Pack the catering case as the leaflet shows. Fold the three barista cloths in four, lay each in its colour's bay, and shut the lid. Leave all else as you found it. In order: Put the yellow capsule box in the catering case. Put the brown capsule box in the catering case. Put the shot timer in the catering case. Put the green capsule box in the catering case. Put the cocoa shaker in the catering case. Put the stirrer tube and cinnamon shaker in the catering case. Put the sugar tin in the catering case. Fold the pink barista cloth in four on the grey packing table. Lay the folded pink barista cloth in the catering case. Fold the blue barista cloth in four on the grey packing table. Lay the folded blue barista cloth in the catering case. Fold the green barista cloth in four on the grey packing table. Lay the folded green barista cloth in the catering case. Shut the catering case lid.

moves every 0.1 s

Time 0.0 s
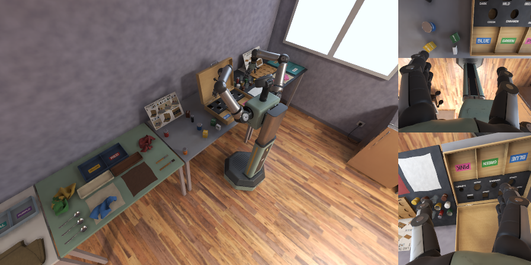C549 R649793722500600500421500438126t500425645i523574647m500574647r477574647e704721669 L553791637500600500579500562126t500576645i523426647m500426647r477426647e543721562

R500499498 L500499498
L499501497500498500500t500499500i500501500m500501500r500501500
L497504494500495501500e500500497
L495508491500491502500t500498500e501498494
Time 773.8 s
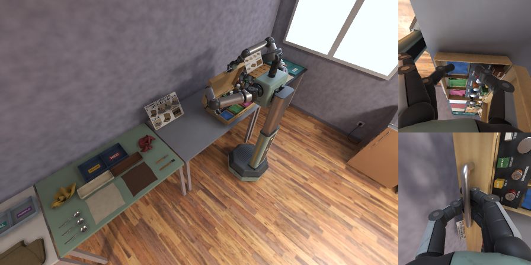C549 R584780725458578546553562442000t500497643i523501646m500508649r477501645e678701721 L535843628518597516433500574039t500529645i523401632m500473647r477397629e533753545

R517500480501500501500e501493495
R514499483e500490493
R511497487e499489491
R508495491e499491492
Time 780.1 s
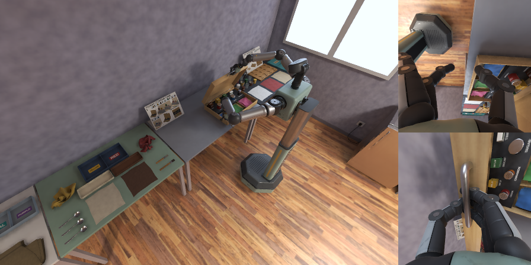C549 R592784717457577547552564443000t500497643i523501646m500508649r477501645e697711676 L573843586518597516433500574039t500529645i523401632m500473647r477397629e571754503

R517500482
R519502479
R519504478500500500500
R519504478
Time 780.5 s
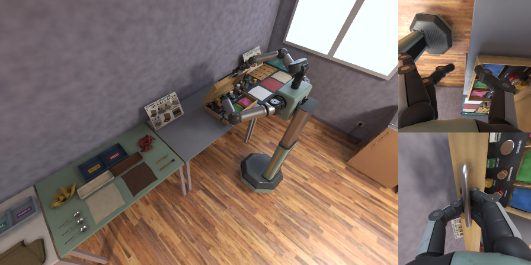C549 R598787710457576548551564444000t500497643i523501646m500508649r477501645e702710678 L573843586518597516433500574039t500529645i523401632m500473647r477397629e571754503

R519505479500500500500
R518505480
R519506480500500500500
R519506481e503500501
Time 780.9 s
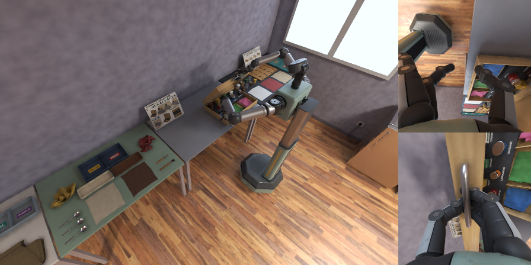C549 R604792703456576548551565444000t500497643i523501646m500508649r477501645e705711680 L573843586518597516433500574039t500529645i523401632m500473647r477397629e571754503

R519507481e502500501
R520508481e501501502
R519509480500500500500e500503502
R519510479e498504501
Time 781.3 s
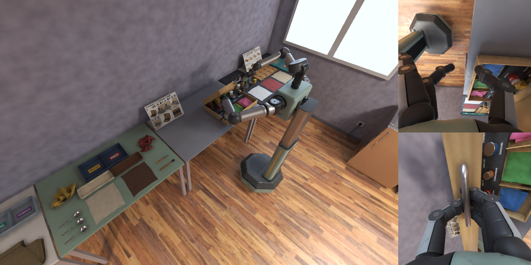C549 R610798697456575548551566444000t500497643i523501646m500508649r477501645e707711681 L573843586518597516433500574039t500529645i523401632m500473647r477397629e571754503

R518510480e497504500
R518510481e497504500
R519511480e496505501
R519512480500500499500e495506501
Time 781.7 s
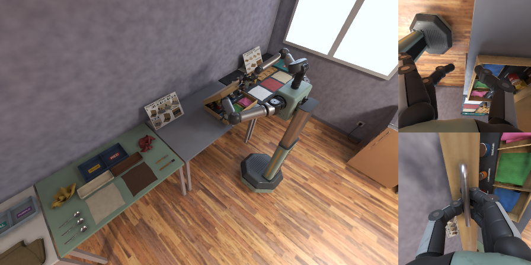C549 R616805690456575549550566444000t500497643i523501646m500508649r477501646e707713682 L573843586518597516433500574039t500529645i523401632m500473647r477397629e571754503

R519513480e494506500
R518512481500500500500e494506500
R518513482e493507500
R518515481e492509500
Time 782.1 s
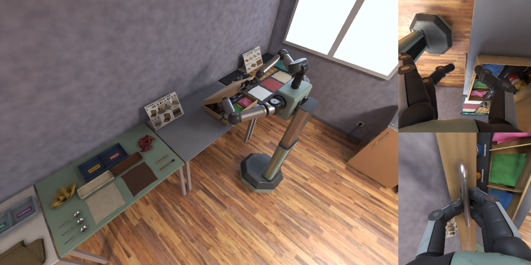C549 R621813685455575549550567444000t500496643i523501646m500508649r477501646e705715683 L573843586518597516433500574039t500529645i523401632m500473647r477397629e571753503

R518517482e491511500
R517517483e490511499
R517517484e490512499
R517518484500499499500e490513499
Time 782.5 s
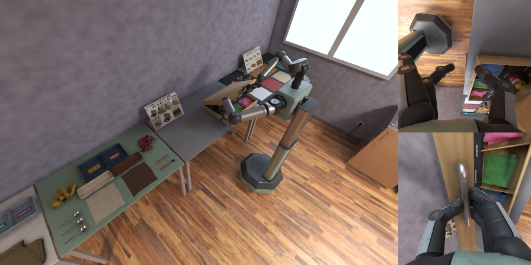C549 R626822680455575549549567444000t500496643i523501646m500508648r477501646e701720683 L573843586518597516433500574039t500529645i523401632m500473647r477397629e571754503

R517519484e488515498
R515519484500500499500e486516497
R515520483e486517497
R515520483e487517497
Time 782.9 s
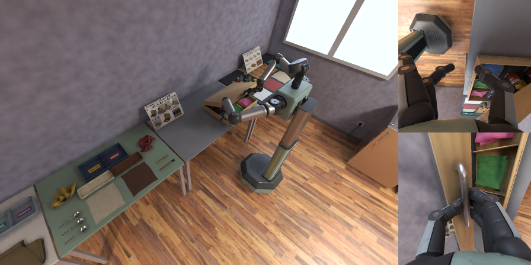C549 R630831675455574550549567445000t500496643i523501646m500507648r477501646e696726682 L573843586518597516433500574039t500529645i523401632m500473647r477397629e571754503

R514520484500499500500e487518497
R513520485e491525501
R513521485r500492496e496532504
R513523486e495530503
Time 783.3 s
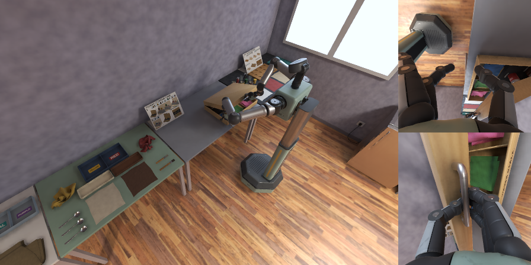C549 R633841671454573550549568445000t500496643i523501646m500507648r477501646e693736682 L573843586518597516433500574039t500529645i523401632m500473647r477397629e571754503

R512524486t500517490
R511523486500500499500
R511525487e495528499
R510524488
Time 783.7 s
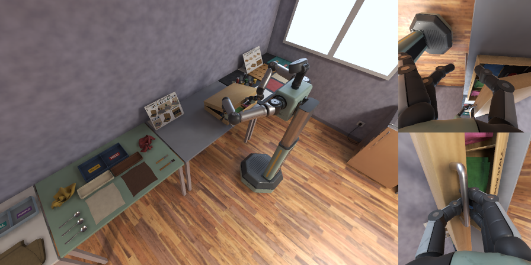C549 R636852668455573551549568445000t500496643i523500646m500507648r477500645e691747682 L573843586518597516433500574039t500529645i523401632m500473647r477397629e571754504

R509524489e508537504
R509525489500499500500e512539505 Le499500505
R509523491e508529501
R507519492e506521499
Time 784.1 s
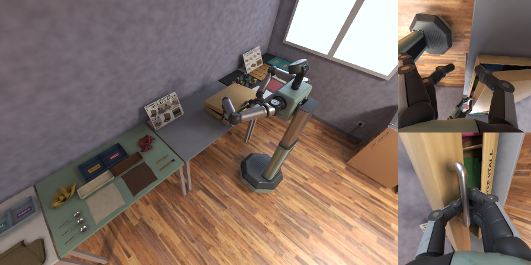C549 R638862666454573551549568446000t500496643i523499645m500507648r477499645e694760684 L573843586518597517433499574039t500529645i523401632m500473647r477397629e571754503

R507518493i500493497e509520500
R506515493e506514499
R506513494i500494497e500509497
R505511494e498506496
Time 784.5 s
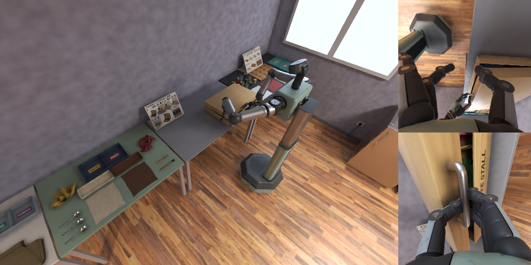C549 R638869665454573551549568446000t500496643i523498645m500507648r477499645e696767684 L573843586518597516433500574039t500529645i523401632m500473647r477397629e571754504

R505508494e498504496
R505505495e498502497
R505503495e499502497
Re500501498
